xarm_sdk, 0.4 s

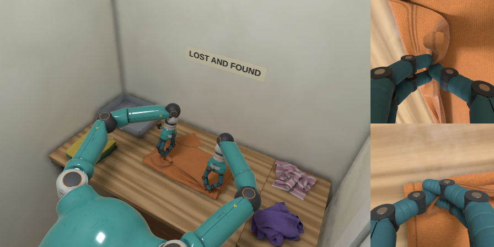R 535 -102 848, -38 0 -92, 0 100 0, 0, tips 0 -3 142, 12 -3 141, -12 8 145. L 561 176 873, -24 0 -97, 94 -26 -24, 0, tips 0 4 141, 12 -7 145, -12 -7 145. Base. Camera -229 -465 1885, 65 43 -63, 58 -81 4
right.set_servo_cartesian([534.8, -102.0, 848.3, -180.0, -22.6, -179.9])
right.set_gripper_position(0)
right.move_thumb(0.0, -3.0, 141.7)
right.move_index(11.5, -3.1, 141.2)
right.move_middle(-11.5, 8.5, 144.9)
left.set_servo_cartesian([561.4, 175.7, 873.4, -166.3, 3.7, 75.2])
left.set_gripper_position(0)
left.move_thumb(0.0, 4.5, 141.4)
left.move_index(11.5, -7.3, 144.7)
left.move_middle(-11.5, -6.8, 144.6)
base.move(0.0, 0.0, 0.0)

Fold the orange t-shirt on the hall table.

right.set_servo_cartesian([542.0, -104.5, 843.0, -179.8, -24.5, -180.0])
right.move_thumb(0.0, 17.6, 128.3)
right.move_index(11.5, -12.8, 135.8)
right.move_middle(-11.5, -13.5, 133.9)
left.set_servo_cartesian([572.9, 176.7, 861.3, -165.1, 5.3, 71.1])
left.move_thumb(0.0, -15.6, 129.1)
left.move_index(11.5, 11.1, 135.3)
left.move_middle(-11.5, 12.1, 134.7)
base.move(0.0, -0.1, 0.0)
